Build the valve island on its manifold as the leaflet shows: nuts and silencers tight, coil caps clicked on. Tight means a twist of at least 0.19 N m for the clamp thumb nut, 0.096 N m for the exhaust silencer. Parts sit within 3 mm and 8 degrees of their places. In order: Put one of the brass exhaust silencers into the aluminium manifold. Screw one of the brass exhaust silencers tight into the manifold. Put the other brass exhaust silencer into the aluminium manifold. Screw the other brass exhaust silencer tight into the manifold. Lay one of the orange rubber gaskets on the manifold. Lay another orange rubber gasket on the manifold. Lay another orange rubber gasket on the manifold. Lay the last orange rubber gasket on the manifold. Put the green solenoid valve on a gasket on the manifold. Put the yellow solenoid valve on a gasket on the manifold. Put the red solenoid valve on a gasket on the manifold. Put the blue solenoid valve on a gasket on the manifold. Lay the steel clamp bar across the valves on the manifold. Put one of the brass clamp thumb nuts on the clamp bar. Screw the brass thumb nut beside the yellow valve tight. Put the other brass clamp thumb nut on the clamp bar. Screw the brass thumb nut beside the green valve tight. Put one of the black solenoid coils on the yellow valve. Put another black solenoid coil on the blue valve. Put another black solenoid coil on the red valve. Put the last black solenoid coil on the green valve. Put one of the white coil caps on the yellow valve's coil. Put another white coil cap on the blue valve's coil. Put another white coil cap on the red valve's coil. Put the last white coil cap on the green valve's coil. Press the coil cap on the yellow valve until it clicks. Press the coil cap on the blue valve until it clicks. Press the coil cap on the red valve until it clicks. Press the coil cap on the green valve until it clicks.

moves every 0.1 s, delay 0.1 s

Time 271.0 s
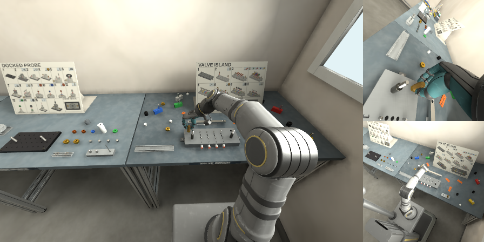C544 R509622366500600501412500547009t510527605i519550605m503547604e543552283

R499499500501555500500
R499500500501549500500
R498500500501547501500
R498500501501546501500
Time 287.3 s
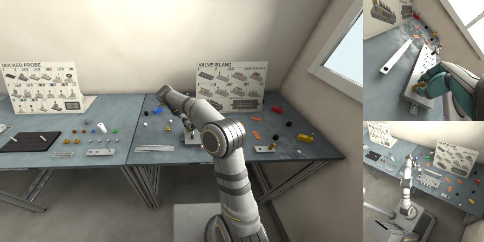C544 R511623365501600500597499476010t512527604i517550606m503549606e526565304

hold
Rt502508498i500494498m501497499
Rt501502500i500498500m500499500
Rt500499500i500501500m500501500
Rt500499500i500501500m500502500
Rt500498500i500502500m500502500
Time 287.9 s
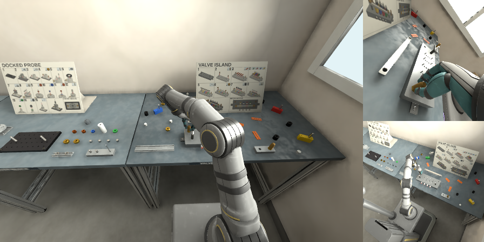C544 R511623366501600500597499474012t512526605i518551607m503550606e525566304

Rt500497500i500502500m500503500
Rt500493500i499508499m500508499
Ri500507499m501509499
Rt501496500m501506499
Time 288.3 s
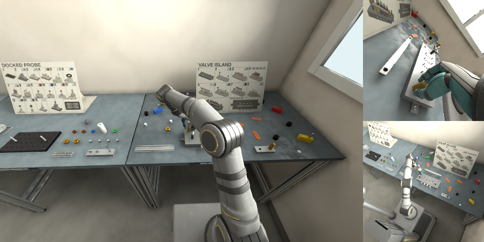C544 R511623366501600499597499474022t512522605i517556606m503556606e525566304

Rt501499500i500502500m501502500
hold
Ri500499500m500499500
R501499500500493500500
R501499500500472500500
R501499500500450500500
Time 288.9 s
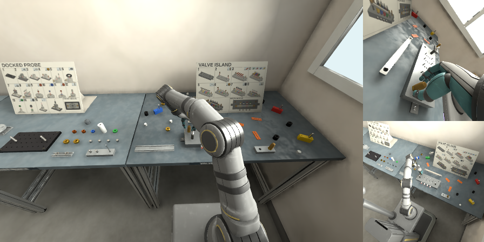C544 R511623366501600499597499476027t513520605i518559606m504559605e525566304

R500499500500435500500
R500499499500429500500
R500499499500428500500
R500499499500428500500
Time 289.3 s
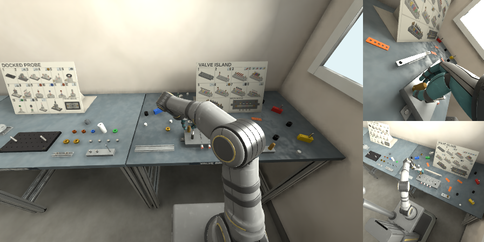C544 R511623367501600500592499539027t513520605i518559606m504559605e530556291

R500499499500430501500
R500500499500432501500
R500499500501440501500
R501499501501447501500
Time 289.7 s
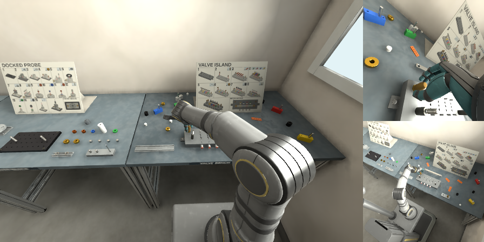C544 R510623366501600499534500594027t513520605i518559606m504559605e535549274

R501498502501453501500
R502498502501455501500
R501498502501455501500
R501498502500454502500
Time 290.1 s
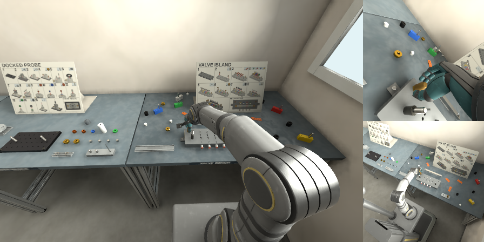C544 R509623366501600500476500597027t513520605i518559606m504559605e536548270

R500499502500447502500
R500499502500438502500e523510539
R500499501500431501500
R501499501500428501500
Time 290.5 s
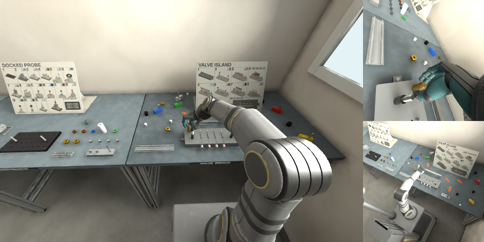C544 R509623366501600501426500567027t513520605i518559606m504559605e540550278

R502499500500427501500
R502499500499427501500
R502500500499427501500
R502500500499429500500
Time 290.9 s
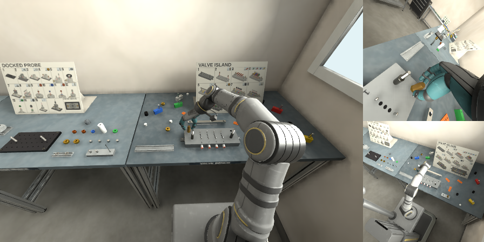C544 R508623366499600501401499490027t513520605i518559606m504559605e548559296

R502501500499447500500
R502501500499470499500
hold
Rt500503500i500497500m500498500
